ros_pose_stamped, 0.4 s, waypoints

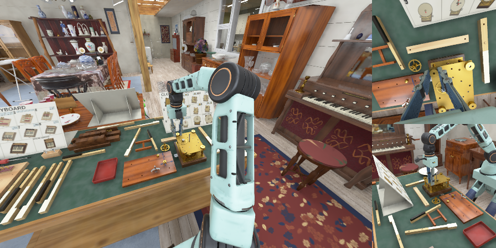R 565 -65 121, -1 1 -100, 1 -100 -1, 25. Base. Camera 2 103 602, 76 -30 -58, -37 -93 0
pose: {position: {x: 0.5653, y: -0.0651, z: 0.1214}, orientation: {x: -1.000, y: -0.004, z: 0.005, w: 0.004}}
gripper: {position: 0.0247}
base: {forward: 0.0000, left: 0.0000, turn_left: 0.000}

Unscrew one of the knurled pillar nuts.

pose: {position: {x: 0.5653, y: -0.0651, z: 0.1214}, orientation: {x: -1.000, y: -0.003, z: 0.004, w: 0.004}}
gripper: {position: 0.0389}
base: {forward: -0.0002, left: 0.0000, turn_left: 0.000}
